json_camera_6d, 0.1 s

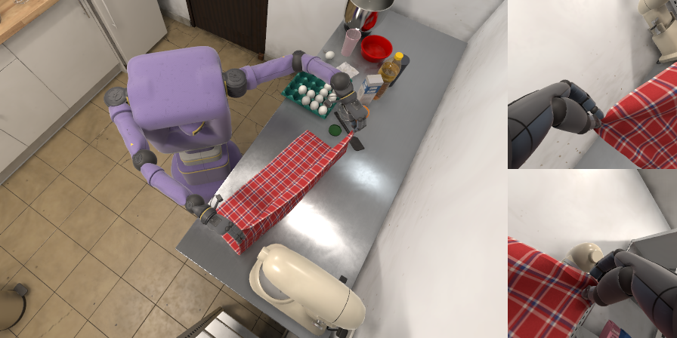R -52 241 988, 63 72 29, 41 0 -91, 0, tips 17 31 107, 26 45 108, 7 45 108. L 420 -167 1151, 25 65 72, -55 -51 66, 0, tips 16 -36 106, 26 -42 107, 7 -42 107. Camera 2161, 1 -38 -92
{"right": {"position": [-0.052, 0.241, 0.988], "rotation": [0.653, -0.696, 0.298, 0.414, -0.001, -0.910], "gripper": 0.000, "thumb": [0.017, 0.031, 0.107], "index": [0.026, 0.045, 0.108], "middle": [0.007, 0.045, 0.108]}, "left": {"position": [0.420, -0.167, 1.151], "rotation": [-0.796, 0.559, -0.232, -0.551, -0.512, 0.659], "gripper": 0.000, "thumb": [0.016, -0.036, 0.106], "index": [0.026, -0.042, 0.107], "middle": [0.007, -0.042, 0.107]}}

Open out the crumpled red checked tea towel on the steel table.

{"right": {"position": [-0.052, 0.241, 0.988], "rotation": [0.653, -0.697, 0.298, 0.414, -0.001, -0.910], "gripper": 0.000, "thumb": [0.022, 0.069, 0.085], "index": [0.026, 0.020, 0.090], "middle": [0.007, 0.029, 0.099]}, "left": {"position": [0.420, -0.166, 1.151], "rotation": [-0.796, 0.560, -0.232, -0.552, -0.512, 0.658], "gripper": 0.000, "thumb": [0.022, -0.071, 0.085], "index": [0.026, -0.019, 0.090], "middle": [0.007, -0.028, 0.099]}}
